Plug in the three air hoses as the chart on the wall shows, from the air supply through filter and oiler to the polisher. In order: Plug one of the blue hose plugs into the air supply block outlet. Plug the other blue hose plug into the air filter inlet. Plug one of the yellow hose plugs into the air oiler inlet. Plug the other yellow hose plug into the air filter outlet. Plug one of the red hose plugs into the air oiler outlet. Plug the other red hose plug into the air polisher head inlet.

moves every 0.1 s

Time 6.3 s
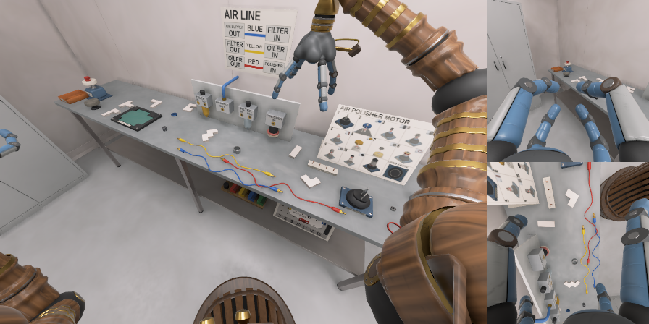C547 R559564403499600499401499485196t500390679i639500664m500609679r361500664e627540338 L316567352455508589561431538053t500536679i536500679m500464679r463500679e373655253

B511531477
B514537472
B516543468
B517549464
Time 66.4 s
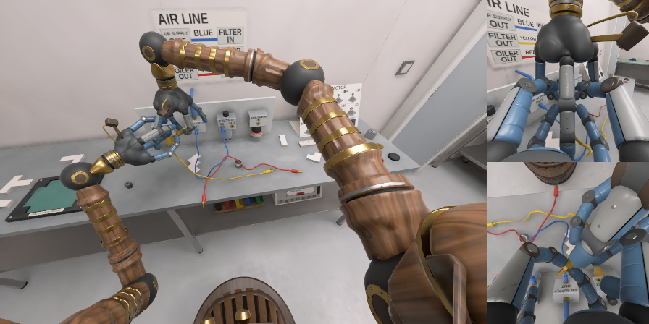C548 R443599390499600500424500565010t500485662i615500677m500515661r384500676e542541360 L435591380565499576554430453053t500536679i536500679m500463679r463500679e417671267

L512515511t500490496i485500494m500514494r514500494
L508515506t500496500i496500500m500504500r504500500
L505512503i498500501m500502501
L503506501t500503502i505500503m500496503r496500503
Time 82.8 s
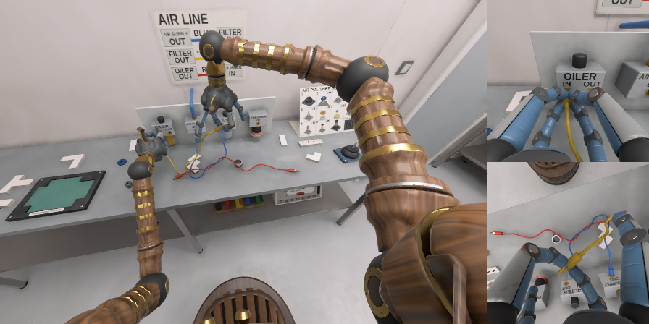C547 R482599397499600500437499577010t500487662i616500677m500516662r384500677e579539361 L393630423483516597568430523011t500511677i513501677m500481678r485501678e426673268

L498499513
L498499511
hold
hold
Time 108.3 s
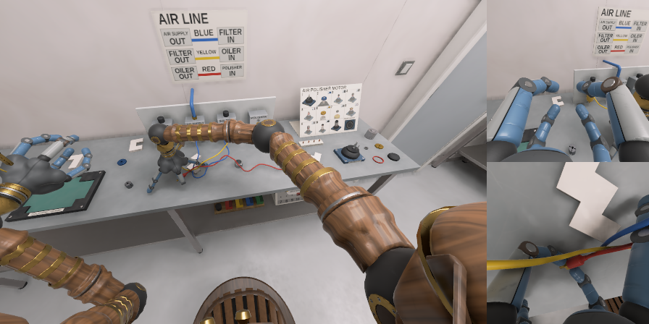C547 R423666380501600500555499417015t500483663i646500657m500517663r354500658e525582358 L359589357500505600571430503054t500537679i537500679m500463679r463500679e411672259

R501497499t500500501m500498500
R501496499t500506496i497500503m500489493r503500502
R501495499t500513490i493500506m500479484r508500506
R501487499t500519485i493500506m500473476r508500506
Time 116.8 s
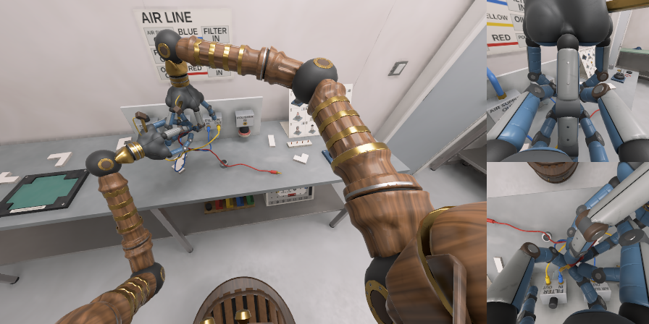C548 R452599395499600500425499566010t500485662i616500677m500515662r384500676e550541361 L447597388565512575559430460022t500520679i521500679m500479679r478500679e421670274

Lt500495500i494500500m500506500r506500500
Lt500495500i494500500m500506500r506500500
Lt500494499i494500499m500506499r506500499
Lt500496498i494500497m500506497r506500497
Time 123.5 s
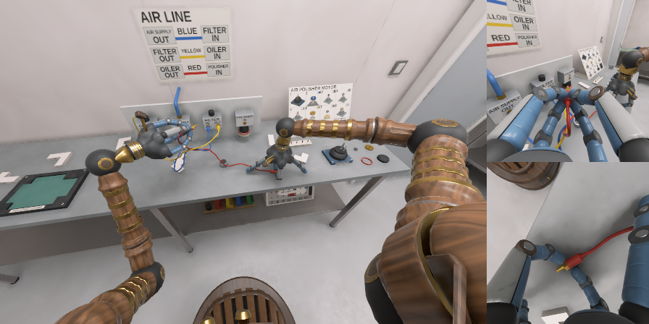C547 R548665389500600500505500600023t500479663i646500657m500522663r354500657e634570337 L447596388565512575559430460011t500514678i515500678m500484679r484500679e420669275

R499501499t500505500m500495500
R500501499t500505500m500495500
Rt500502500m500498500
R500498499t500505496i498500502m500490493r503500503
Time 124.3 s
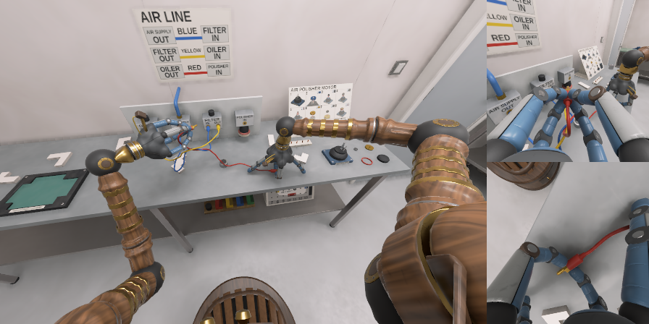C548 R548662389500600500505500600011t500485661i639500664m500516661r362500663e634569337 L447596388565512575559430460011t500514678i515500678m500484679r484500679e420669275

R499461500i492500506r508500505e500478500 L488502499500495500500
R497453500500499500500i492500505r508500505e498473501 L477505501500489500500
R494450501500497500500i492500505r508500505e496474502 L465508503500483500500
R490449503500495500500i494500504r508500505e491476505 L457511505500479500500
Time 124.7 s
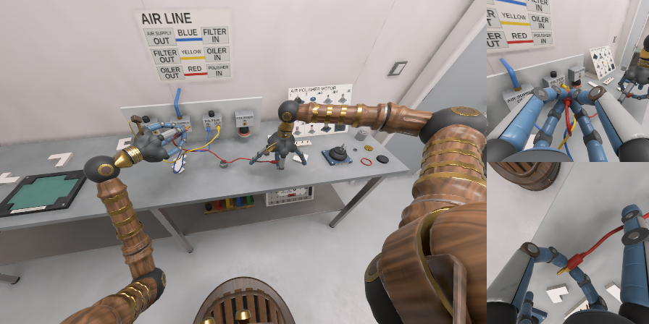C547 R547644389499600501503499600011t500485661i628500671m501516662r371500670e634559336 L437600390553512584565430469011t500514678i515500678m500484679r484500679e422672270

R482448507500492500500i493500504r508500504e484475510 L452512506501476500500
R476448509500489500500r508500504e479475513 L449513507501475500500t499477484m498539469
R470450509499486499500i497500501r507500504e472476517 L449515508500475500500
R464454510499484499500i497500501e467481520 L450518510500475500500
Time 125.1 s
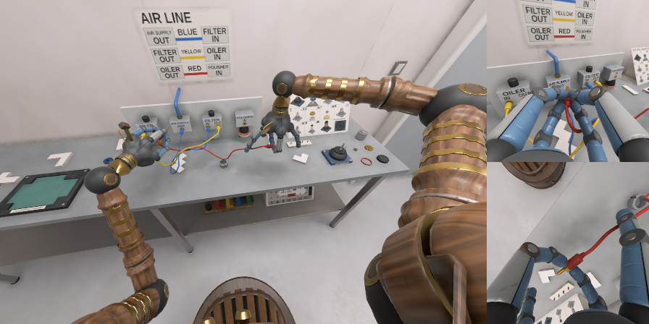C547 R537621394499600501487499599011t500485661i622500675m501516662r381500675e626547341 L415605395520512597571430494011t500514678i514500678m500484679r484500679e426675262

R458459510500482500500i497500501r504500502e462486522 L455522512501477500500t500475483i463500472m500538471r538500471
R454465510500480500500i495500502e458487522 L461525514501481500500
R451471510500479500500e455491522 L469528516500485500500
R451476509500480500500e454495521 L475530518500488500500
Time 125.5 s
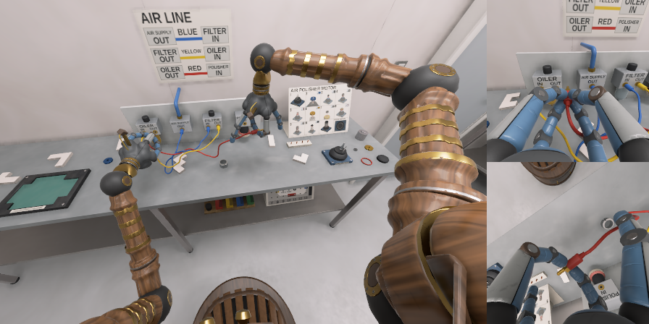C547 R517606399499600500458500591011t500485661i618500676m501516662r385500677e609541350 L397616402493511599570430513011t500514678i514500678m500484679r484501679e430676258

R457481507501482500500e459497517 L484530517500492501500
R465486504501485500500i498500501e467498512 L492527515500496501500
R475491502501489501500e475501509 L496520512
R483494502501493501500e482501506 L498514508501499500500
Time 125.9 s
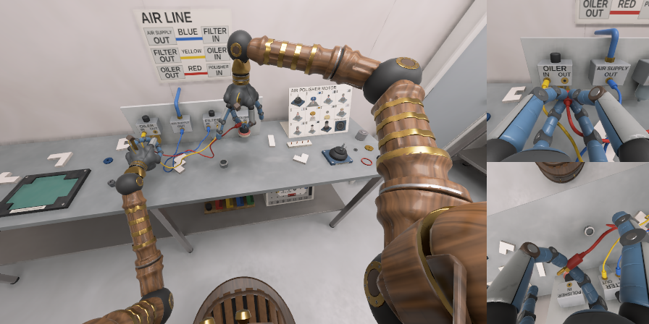C548 R502600402499600500438500578011t500485661i616500677m501516662r385500677e594539356 L392628409485511598569430518011t500514678i514500678m500484679r484501679e431676257

R492497501 L500507504
R498498499500499500500
hold
hold
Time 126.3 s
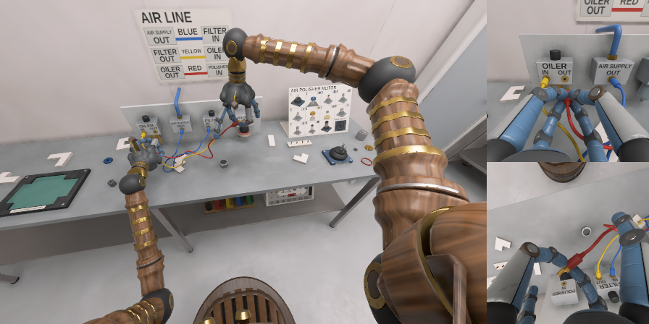C548 R499599403499600500435500576011t500485661i616500677m501516662r385500677e592539357 L392630410485511598569430518011t500514678i514500678m500484679r484501679e431676256

hold
hold
R501500499 L499499499
hold
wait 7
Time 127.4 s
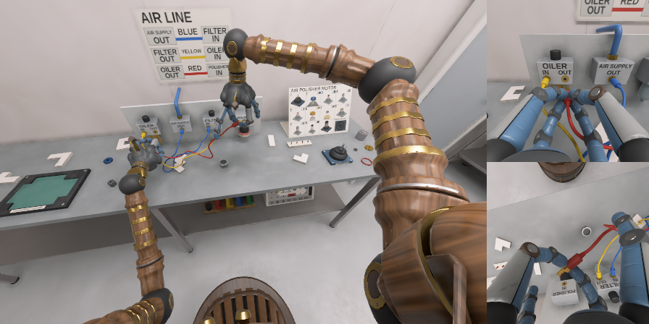C548 R499599403499600500435500576011t500485661i616500677m501516662r385500677e592539357 L391630410485511598569430519011t500514678i514500678m500484679r484501679e431676257

L496500506499500500500
L492500514498501500500
L491499516498501500500
L493499514
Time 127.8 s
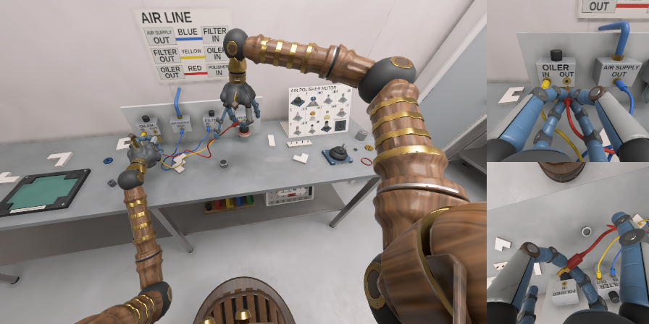C548 R499599403499600500435500576011t500485661i616500677m501516662r385500677e592539357 L389630415485513598569430520011t500514678i514500678m500484679r484501679e429675262

L496498511499501500500
R501499498 L498498508
L498498504
L500499501
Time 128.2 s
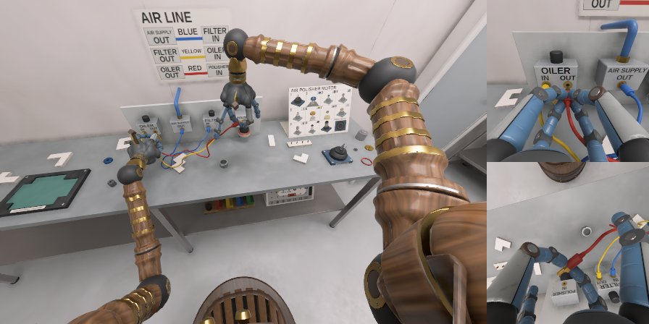C548 R500599403499600500435500576011t500485661i616500677m501516662r385500677e592539357 L388630419486514598569430520011t500514678i514500678m500484679r484501679e427673266

hold
L500499499
hold
L500499501
L500499502
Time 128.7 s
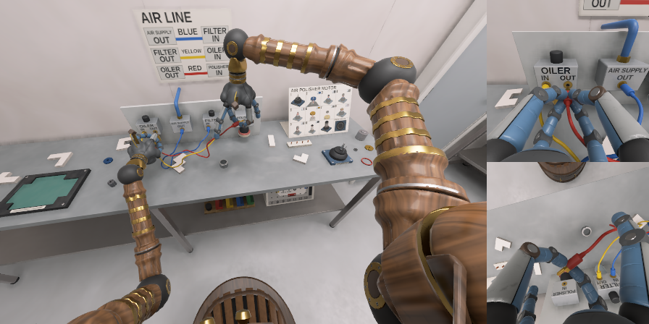C548 R500599403499600500435500576011t500485661i616500677m501516662r385500677e592539357 L388630420486514598569430520011t500514678i514500678m500484679r484501679e427673266

L500499502
L500499502
L500499503
L499499504
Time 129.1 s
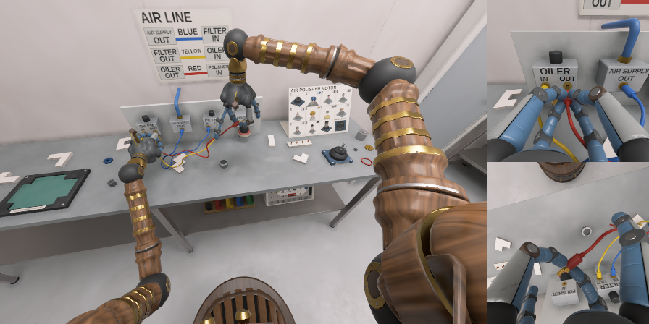C548 R500599403499600500435500576011t500485661i616500677m501516662r385500677e592539357 L388630421486514598569430520011t500514678i514500678m500484679r484501679e427673267

L499499504
L499500503
L500500502
hold
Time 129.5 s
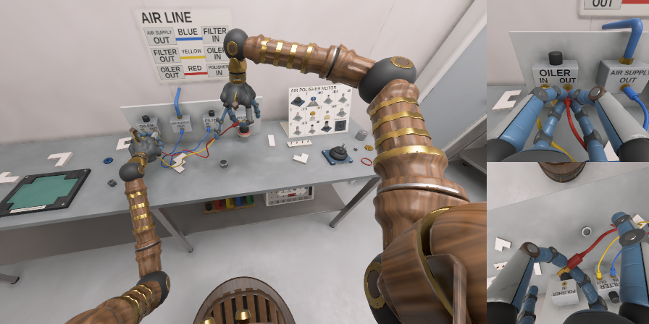C547 R500599403499600500435500576011t500485661i616500677m501516662r385500677e592539357 L387630423486514598569430520011t500514678i514500678m500484679r484501679e426673268

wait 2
L500500502
L500500504
hold
L500500502
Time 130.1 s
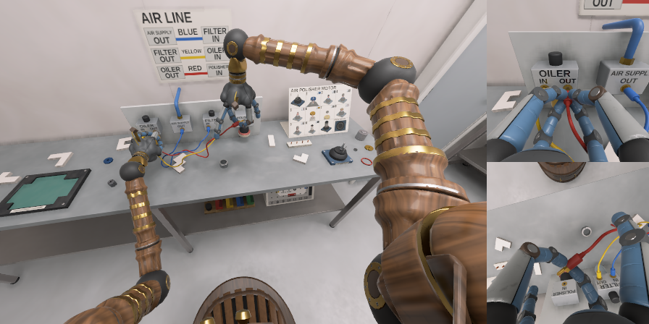C547 R500599403499600500435500576011t500485661i616500677m501516662r385500677e592539357 L387630424486514598569430520011t500514678i514500678m500484679r484501679e426672269

hold
hold
L500500503
L499500506
L499500509
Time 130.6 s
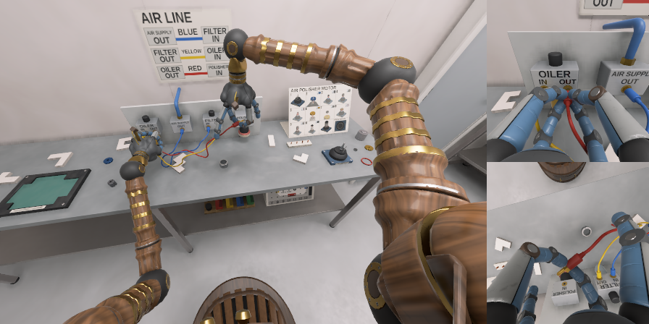C547 R500599403499600500435500576011t500485661i616500677m501516662r385500677e592539357 L387630425486514598569430520011t500514678i514500678m500484679r484501679e426672270

L498500511
L498500512
L498500512
L498500511
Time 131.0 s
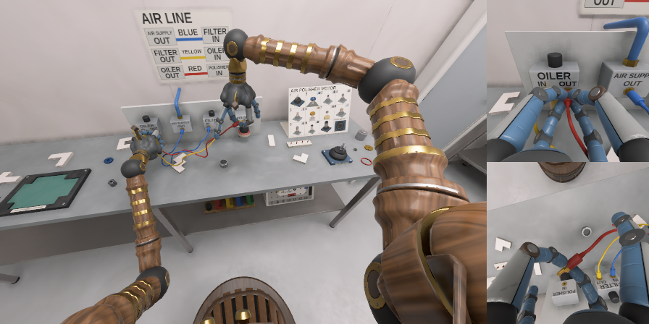C547 R500599403499600500435500576011t500485661i616500677m501516662r385500677e592539358 L387630427486514598569430520010t500514678i514500678m500484679r484501679e425671272

hold
hold
L498500511
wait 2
L499499506
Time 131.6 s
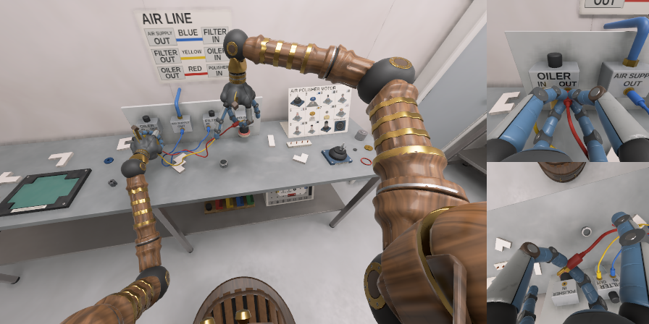C547 R499599404499600500435500576011t500485661i616500677m501516662r385500677e592539358 L386630428486514598569430520010t500514677i514499677m500484679r484501679e425671273

L500499501
L500499498
L501499496
hold
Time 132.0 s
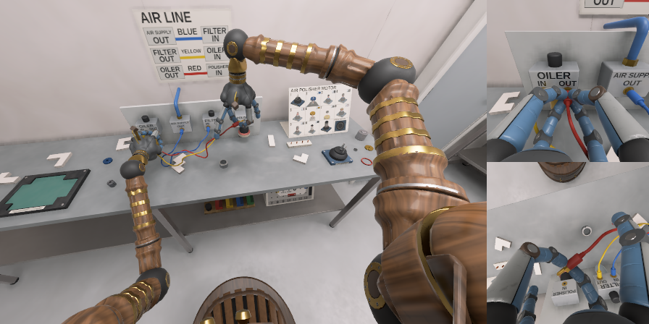C548 R500599403499600500435500576011t500485661i616500677m501516662r385500677e592539356 L387630425486514598569430520011t500514678i514500678m500484679r484501679e426672270

hold
hold
L501499499i464500472
Lt500483487i473500479m500530478r529499478
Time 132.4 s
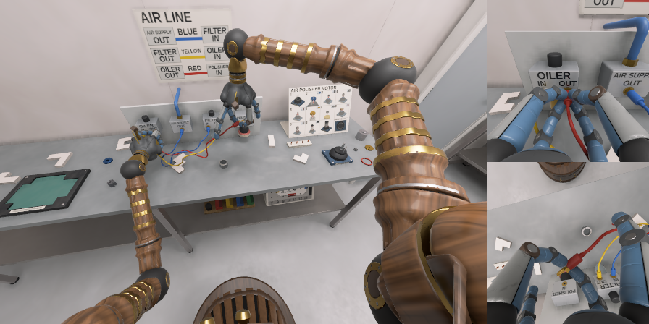C548 R500599402499600500435500576011t500485661i616500677m501516662r385500677e592539356 L387630426486514598569430520011t500514678i514500678m500484679r484501679e426672270

L500498498t500502496i497500493m500506492r505499492
L500497497t500514500i518500500m500484499r484499499
L501496496t500521502i523500502m500479501r479498501
L501494494t500521503i524500504m500477503r478498503
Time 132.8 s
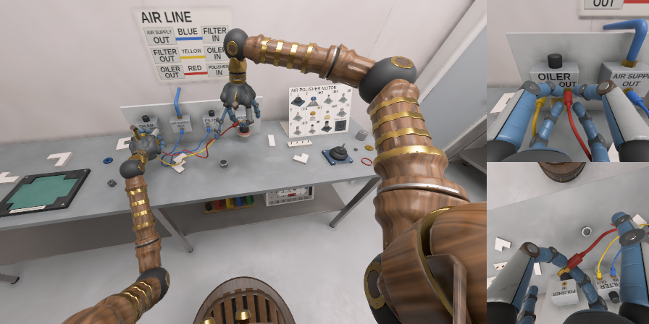C548 R500599402499600500435500576011t500485661i616500677m501516662r385500677e592539356 L387629425486514598569431520032t500526677i526500676m500475676r473501677e426672270

L501493495t500511501i512500502m499481502r488499502
L501489495t500503501i503500501m499486501r497500501
L501484490
R500499499 L502481484r502500500
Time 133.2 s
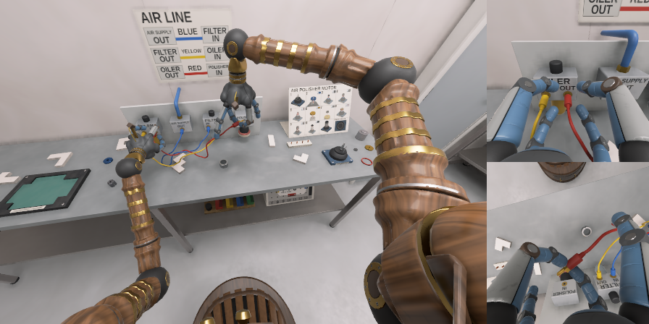C548 R500599403499600500435500576011t500485661i616500677m501516662r385500677e592539356 L387624422486514598569431520061t500537679i537500679m499456679r462500679e425671271

L503482476t500499500i499500500m500498501
L506482468501501500500m501501501
L513478464501508500500m501503501
L520474463501515499500m500507500
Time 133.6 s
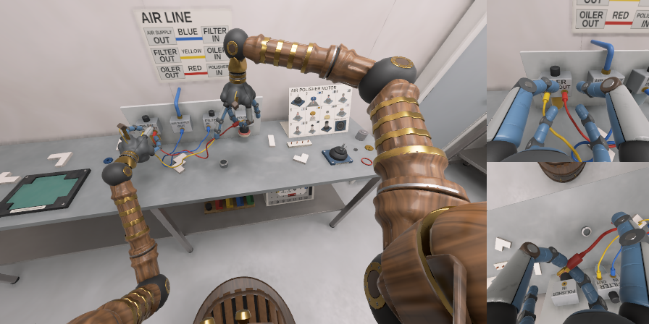C548 R500599403499600500435500576011t500485661i616500677m501516662r385500677e592539357 L392615408494513599570430514060t500537679i537500679m500457680r463500679e426673266

L525472461502519499500m500507499
L529471460502520499500
L532470462502521499500
L536471465502521500500
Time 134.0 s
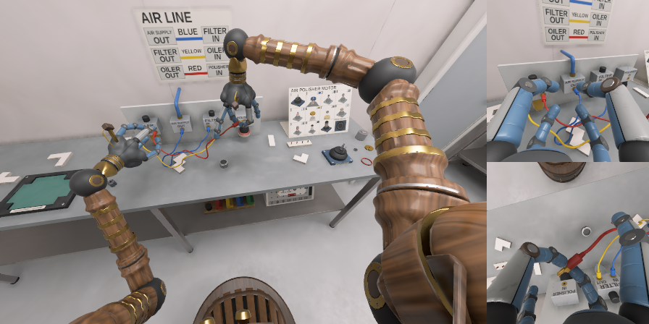C547 R500599403499600500435500576011t500485661i616500677m501516662r385500677e592539357 L406603391522510597570429492054t500536679i537500679m500463679r463500679e424674263

L540474468502521500500m500501500e488496504
L545477472502521499500e489496506
L548479476502520499500
L551481481502519499500
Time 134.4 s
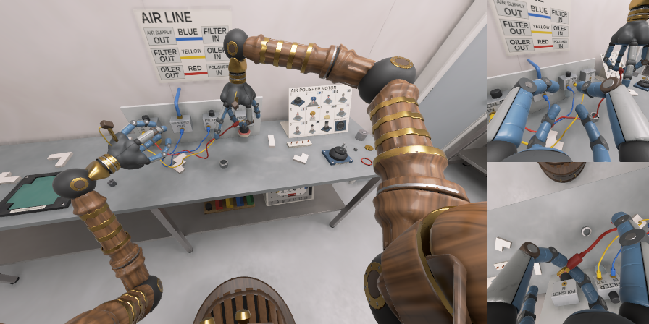C547 R500599403499600500435500576011t500485661i616500677m501516662r385500677e592539357 L426593379548507587564429470054t500536679i537500679m500463679r463500679e421673265

L554484487501518499500
L555487491501517499500
L555490494502515500500
L552492497502513500500
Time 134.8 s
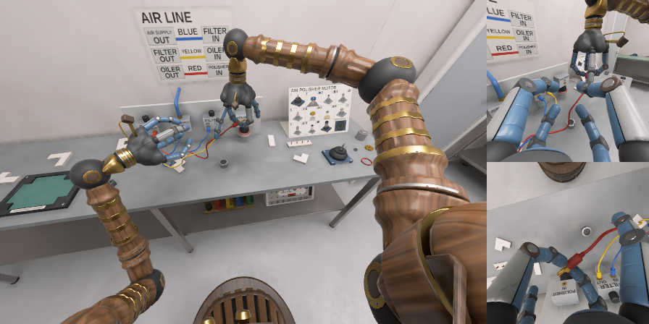C548 R500599403499600500435500576011t500485661i616500677m501516662r385500677e592539357 L450588375567506574555430455054t500537679i537500679m500463679r463500679e422672269

L545493498501511499500
L537494498501509499500
L527495499501506500500
L519496499501504500500
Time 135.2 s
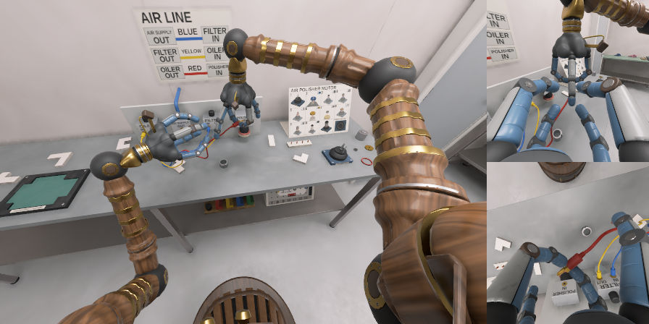C548 R500599403499600500435500576011t500485661i616500677m501516662r385500677e592539357 L465586375575505566550430449054t500536679i537500679m500463679r463500679e424670273

L510498499
hold
hold
hold
L508498505499500501500
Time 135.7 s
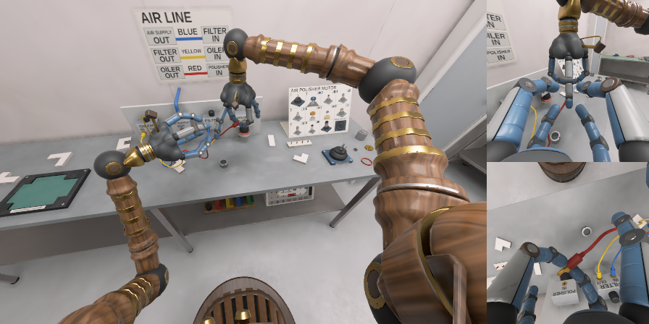C548 R500599403499600500435500576011t500485661i616500677m501516662r385500677e592539357 L467586375576504565549430448054t500536679i537500679m500463679r463500679e424670274

L517498512498500501500
L526499519498500501500
L532501524499500501500
L533503527
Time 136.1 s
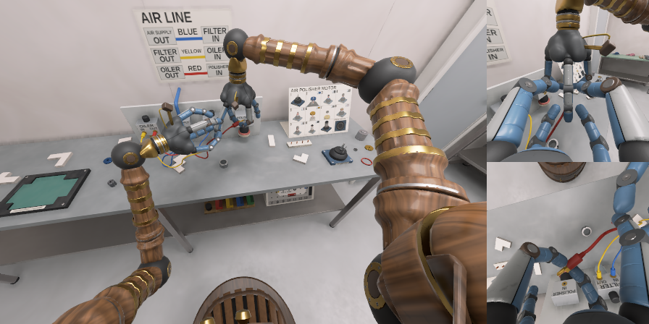C548 R500599403499600500435500576011t500485661i616500677m501516662r385500677e592539357 L477586383576507565550430449054t500536679i537500679m500463679r463500679e426668281

L533505527
L529506524
L524508520t500497500i497500500m500503500r503500500
L517513514t500496498i495500498m500504498r505500498
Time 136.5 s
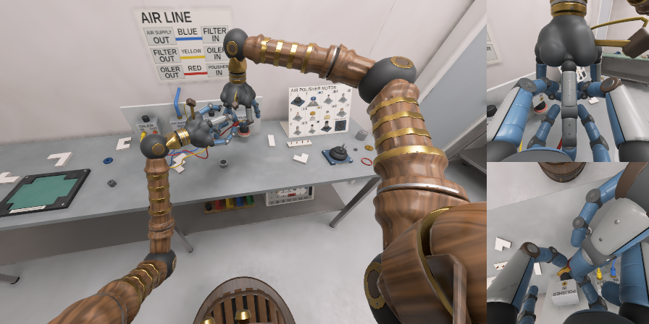C548 R500599403499600500435500576011t500485661i616500677m501516662r385500677e592539356 L490589394576507565550430449053t500536679i536500679m500464679r464500679e429666285

L511517508t500489496i485500494m500515494r515500494
L507517504t500496500i496500500m500504500r504500500
L504514501i499500502r501500502
L501507499t500501501i501500501m500498501r499500501
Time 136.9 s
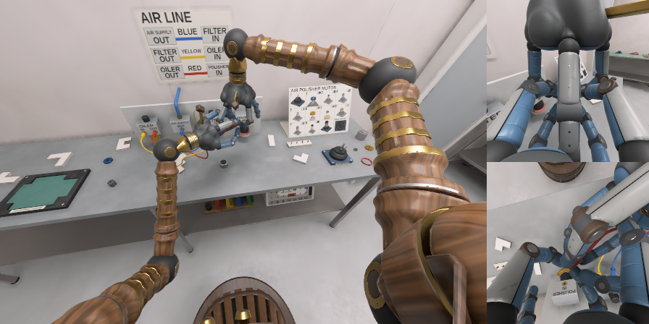C548 R500599403499600500435500576011t500485661i616500677m501516662r385500677e592539356 L494596397576507565550430449039t500529678i529500678m500471677r471500678e432668282

Lt500489494i484500492m500516492r516500492
Lt500498499i497500499m500503499r503500499
Lt500494497i491500496m500509496r509500496
Lt500503504i506500505m500493505r494500505
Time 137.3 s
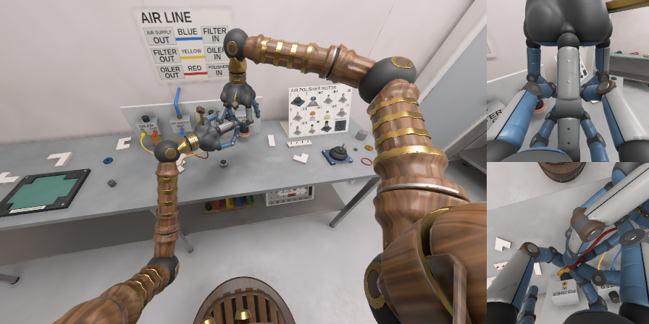C548 R500599403499600500435500576011t500485661i616500677m501516662r385500677e592539356 L494597397576507565550430449027t500525676i522500675m500478675r478500675e432668281

L500499499i503500504m500496504r497500504
Lt500501503i503500504m500496504r497500504
Lt500497501i498500502m500501502r502500502
Lt500496500i496500500m500504500r504500500
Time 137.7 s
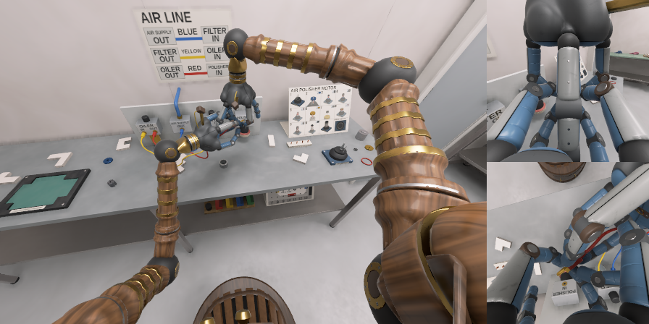C548 R500599403499600500435500576011t500485661i616500677m500516662r385500677e592539356 L494597397576507565550430449031t500525679i524500679m500474679r476500679e432668281

Lt500495500i495500500m500504500r505500500
Lt500495500i494500500m500505500r506500500
Lt500495500m500504500r505500500
Lt500495500i494500499m500505500r506500500
